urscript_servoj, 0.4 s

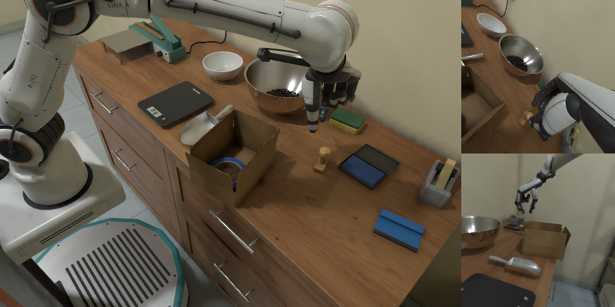R joints 45 27 76 13 75 -104, 599 -383 179, -1 -11 -99, 91 41 -6, 26, tips 21 43 177, 34 89 178, 9 91 178, -14 57 94, -30 56 84. Torso joints 417. Camera 35 -706 681, 47 53 -71, 75 -67 0
servoj([0.7844, 0.4766, 1.3226, 0.2211, 1.3010, -1.8119])
rq_move(207)
set_thumb([0.021, 0.043, 0.177])
set_index([0.034, 0.089, 0.178])
set_middle([0.009, 0.091, 0.178])
set_ring([-0.014, 0.057, 0.094])
set_little([-0.030, 0.056, 0.084])
set_torso([0.417])

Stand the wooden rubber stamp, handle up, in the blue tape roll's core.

servoj([0.7715, 0.6239, 1.2290, 0.2615, 1.2254, -1.8050])
rq_move(175)
set_thumb([0.021, 0.034, 0.177])
set_index([0.034, 0.098, 0.178])
set_middle([0.009, 0.098, 0.178])
